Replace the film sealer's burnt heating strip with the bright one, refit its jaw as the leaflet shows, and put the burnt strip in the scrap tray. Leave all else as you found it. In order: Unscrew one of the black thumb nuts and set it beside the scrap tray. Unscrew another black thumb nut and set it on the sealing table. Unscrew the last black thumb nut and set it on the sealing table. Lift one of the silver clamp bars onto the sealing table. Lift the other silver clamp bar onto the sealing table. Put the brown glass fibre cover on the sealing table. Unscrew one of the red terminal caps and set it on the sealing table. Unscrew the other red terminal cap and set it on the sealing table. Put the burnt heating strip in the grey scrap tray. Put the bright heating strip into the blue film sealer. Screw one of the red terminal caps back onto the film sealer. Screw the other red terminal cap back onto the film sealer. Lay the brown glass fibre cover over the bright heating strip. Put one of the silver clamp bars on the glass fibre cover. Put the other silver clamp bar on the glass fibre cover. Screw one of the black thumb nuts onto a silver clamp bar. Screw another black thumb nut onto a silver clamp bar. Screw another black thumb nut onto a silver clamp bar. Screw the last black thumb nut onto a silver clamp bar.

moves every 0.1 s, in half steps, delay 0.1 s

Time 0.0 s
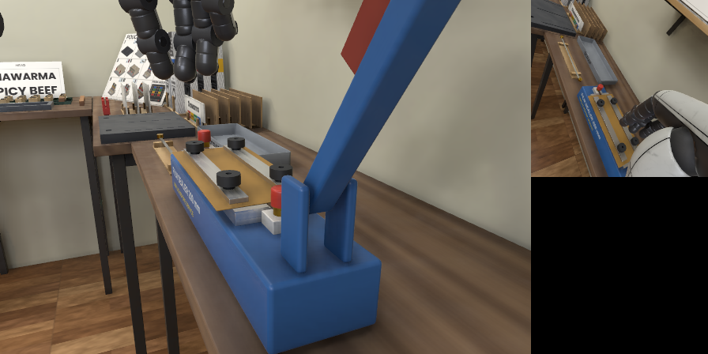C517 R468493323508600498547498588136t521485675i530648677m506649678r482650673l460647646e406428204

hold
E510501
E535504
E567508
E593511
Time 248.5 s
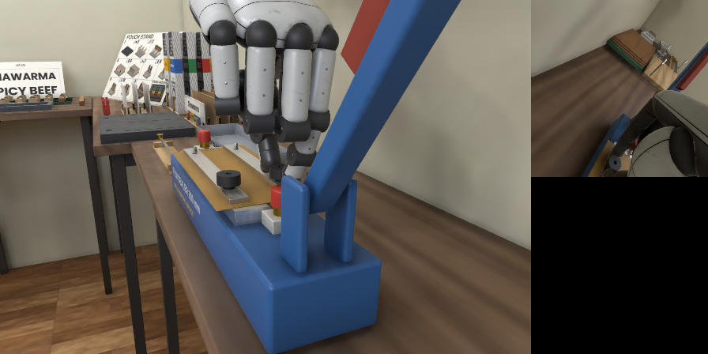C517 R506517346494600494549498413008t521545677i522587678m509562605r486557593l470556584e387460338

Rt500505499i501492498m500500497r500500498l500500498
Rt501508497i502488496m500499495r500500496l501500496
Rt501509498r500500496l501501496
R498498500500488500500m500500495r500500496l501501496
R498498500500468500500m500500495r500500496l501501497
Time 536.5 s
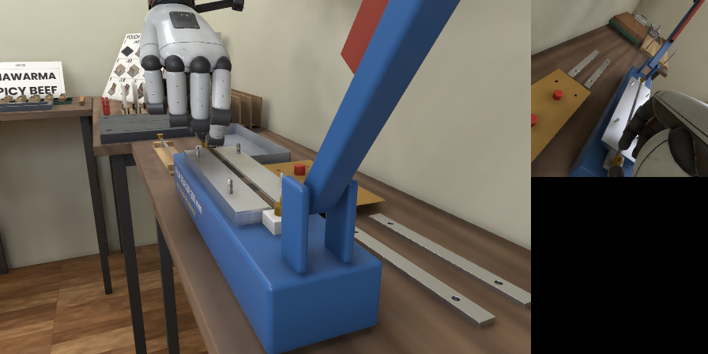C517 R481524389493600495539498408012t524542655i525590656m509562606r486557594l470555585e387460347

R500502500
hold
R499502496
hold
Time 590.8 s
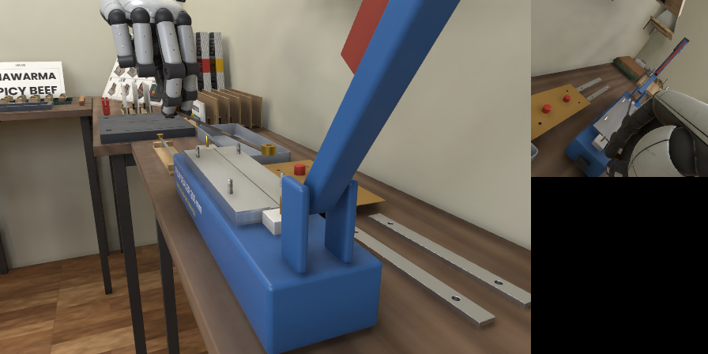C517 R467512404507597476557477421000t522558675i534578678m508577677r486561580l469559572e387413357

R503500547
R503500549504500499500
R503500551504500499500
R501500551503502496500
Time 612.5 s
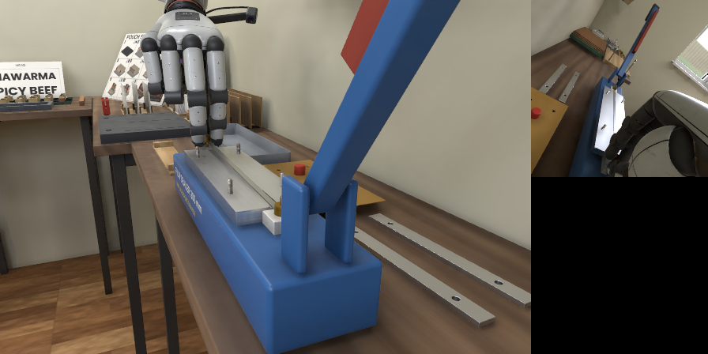C517 R481520393498596472519473406000t521557675i534576678m509581678r486561579l469559572e405423369

R498498498t499507498m500493497
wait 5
Rt499504499m500495498
Rt500501500i500499500m500499500
Rt500499500i500501500m500501500
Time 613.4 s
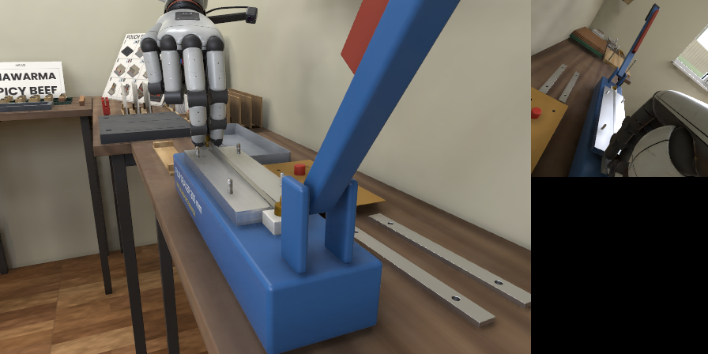C517 R481520393498596472519473406000t521557676i534576678m509581678r486561579l469559572e405423369

Rt500498500i500502500m500501500
Rt500498500i500503500m500502500
Rt500497500i500503500m500502500
Rt500496500i500504500m500504499
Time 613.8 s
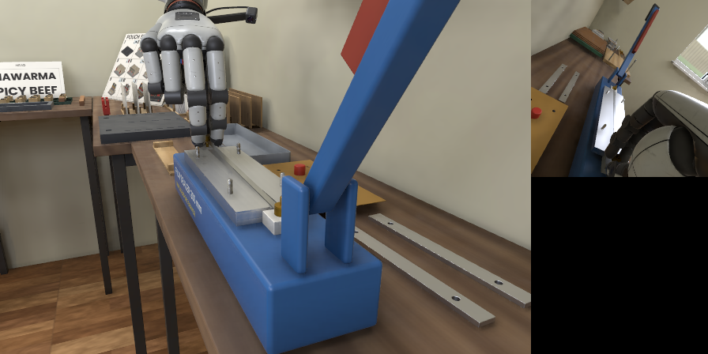C517 R481520393498596472519473406004t521556676i534578678m509583679r486561579l469559572e405423369

Rt500496500i500503500
hold
Rt500499500m500499500r500500501l500500501
Rt500499500i500502500m500498500r500499502l500500504
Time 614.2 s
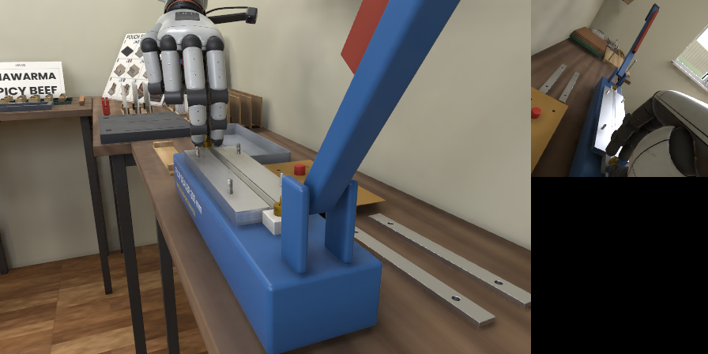C517 R481520393498596472519473406011t521551676i534582678m509586678r486561579l469559572e405423369

Rt500498501r500497509l500499505
R498496498r500498506l501498505
R498492498l502496506
R499486496t501499500r500498505l501497505
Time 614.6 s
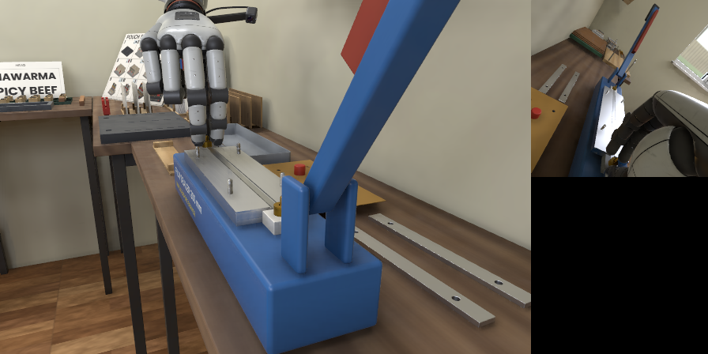C517 R481520393498596472519473406013t521549676i534584678m509585678r486558587l469557578e405423369

R501480496l501498504
R501476496r500499504
R500478498r500500502l500501502
R498486498r500501502
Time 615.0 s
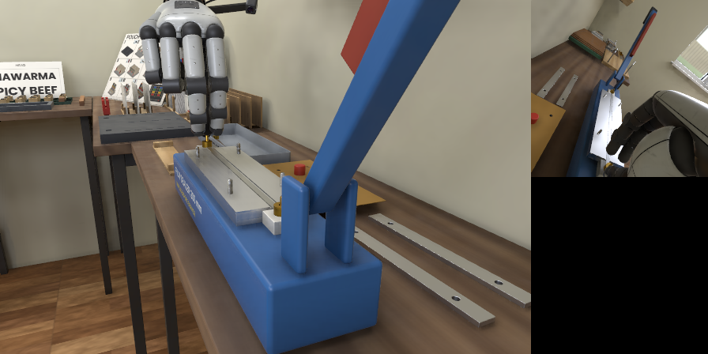C517 R482516393498596472519473406014t522549676i534584678m509585678r486556592l470555583e404422368

R498494498
hold
R498498498
hold
R498498498500498500500
R500498498500494502500
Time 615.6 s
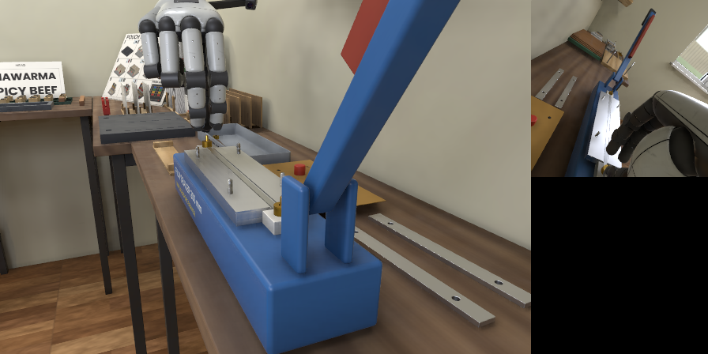C517 R481515393498596472519473406014t522549676i534584678m509585678r486557593l470556585e403422367

R500496498502490502500
R500492498502482502500
R503488496502476502500
R502488498503470505500
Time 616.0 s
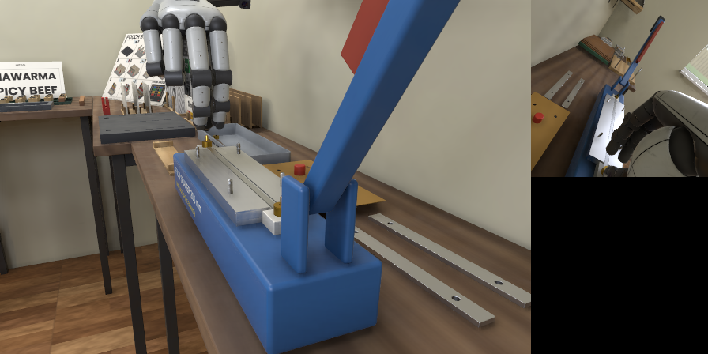C517 R482514393499596472530474408014t522549676i534584678m509585678r486557593l470556585e401420366

R504490499503466505500
R506490499503464505500
R508492499503464505500
R510494500504464503500
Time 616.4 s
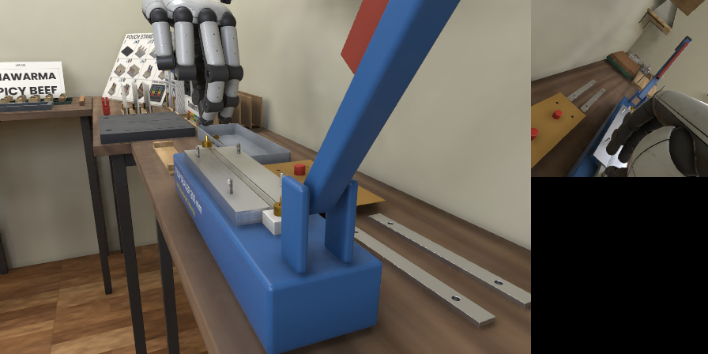C517 R483512393501597474553478418014t522549676i534584678m509585678r486557593l470556585e396416360

R510496500506466503500
R510496500505466505500
R510496500503464505500
R511496498504464503500
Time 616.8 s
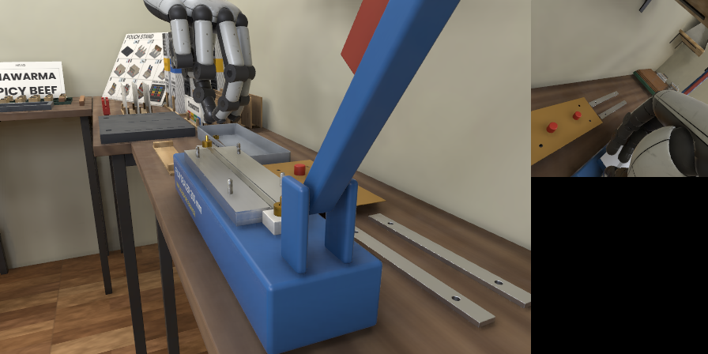C517 R485512394504597477574482435014t522549676i534584678m509585678r486557593l470556585e390413353

R511496498506464503500
R510496500505464505500
R510496500503464505500
R511498498504464503500
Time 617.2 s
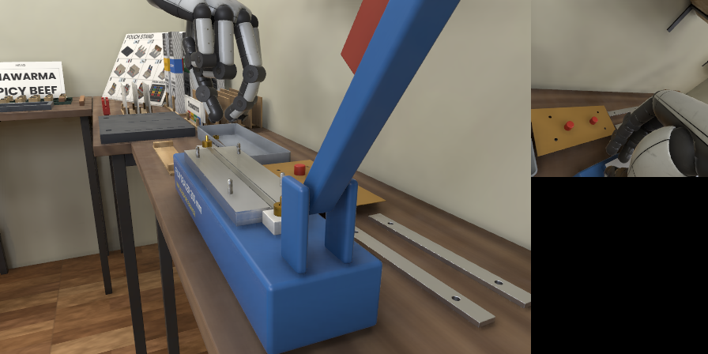C517 R486511394505598481589487457014t522549676i534584678m509585678r486557593l470556585e385410346

R511498498506466503500
R510498500506466503500
R512498500503464505500
R511498498503464505500
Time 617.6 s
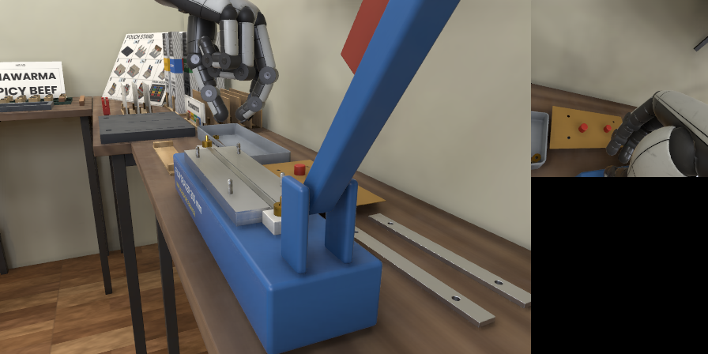C517 R488512394507599485598491482014t522549676i534584678m509585678r486557593l470556585e381409340

R511498498505466505500
R513498498505464505500
R514498501505464505500
R514498501506466503500
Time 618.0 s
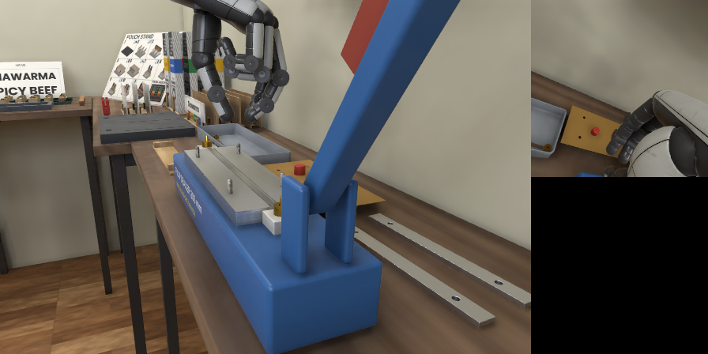C517 R490512394506599488599495509014t522549676i534584678m509585678r486557593l470556585e379409338

R514498499506466503500
R514498499506470503500
R513496498504476503500
R509498498504484503500
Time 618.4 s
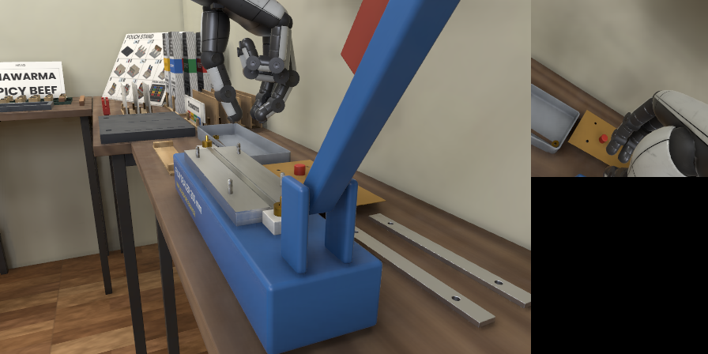C517 R493512394505600492594498533014t522549676i534584678m509585678r486557593l470556585e381409337

R504498499502490500500
R500498498502496500500
R498498500
hold
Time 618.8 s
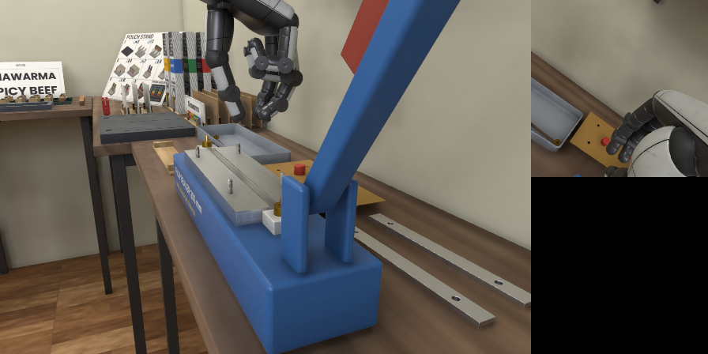C517 R494511394505600493592498539014t522549676i534584678m509585678r486557593l470556585e382409337

hold
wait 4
Re496510497
Re492516497
R500496498e492520497
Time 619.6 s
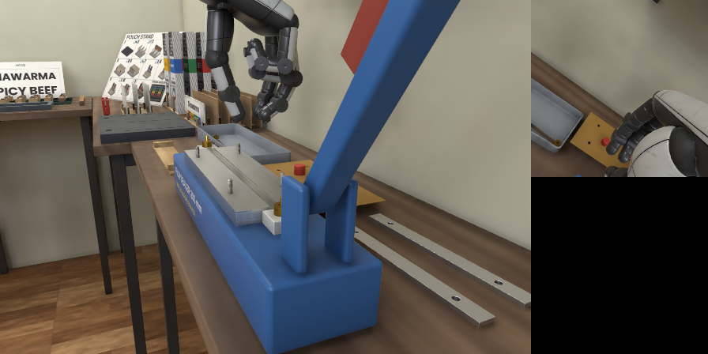C517 R494512394505600494592498539014t522549676i534584678m509585678r486557593l470556585e382410337

Re491520496
Re491524496
R498498500e489528496
Re489532496
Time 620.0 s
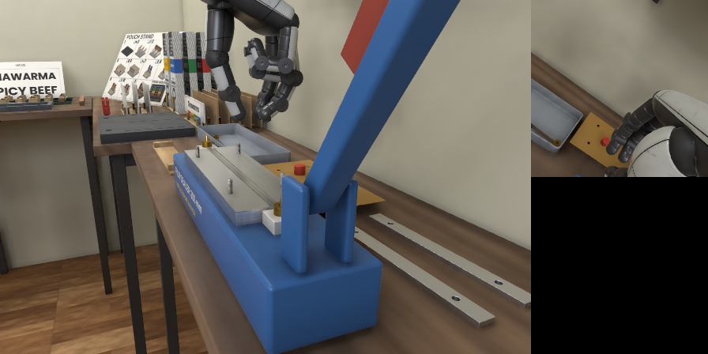C517 R494511394505600494592498539014t522549676i534584678m509585678r486557593l470556585e380414336

Re489536496
Re489538496
Re489540496
Re489542496
